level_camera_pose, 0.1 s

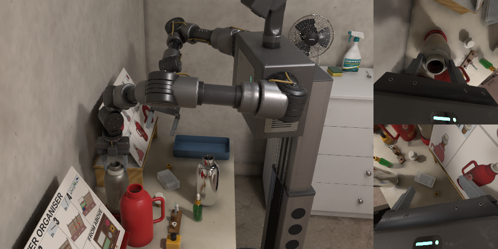R -104 889 1490, -26 82 -51, -89 0 46, 110. L -252 886 1210, 0 100 0, 100 0 4, 61. Base. Camera 1955, 1 50 87, 100 -1 0
R474722623474582449411500546110 L437721552500600500600500504061 B500500500

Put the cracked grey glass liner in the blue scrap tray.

L437720552500600500600500504055
